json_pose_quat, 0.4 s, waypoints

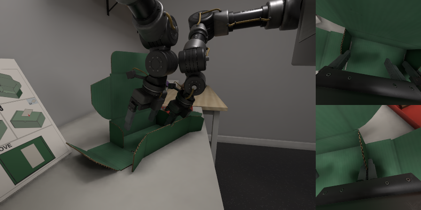R 515 -73 818, 52 -9 -85, -16 -99 0, 2. L 541 88 870, 41 -8 -91, -18 -98 0, 100. Base. Camera 226 538 1052, 47 -85 -22, -87 -49 1
{"right": {"position": [0.515, -0.073, 0.818], "rotation": [0.023, 0.959, -0.075, 0.274], "gripper": 0.002}, "left": {"position": [0.541, 0.088, 0.870], "rotation": [0.021, 0.972, -0.088, 0.215], "gripper": 0.100}, "base": [0.000, 0.000, 0.000]}

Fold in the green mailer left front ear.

{"right": {"position": [0.517, -0.073, 0.806], "rotation": [0.021, 0.962, -0.076, 0.263], "gripper": 0.000}, "left": {"position": [0.489, 0.131, 0.911], "rotation": [0.017, 0.980, -0.092, 0.178], "gripper": 0.055}, "base": [0.000, 0.000, 0.001]}
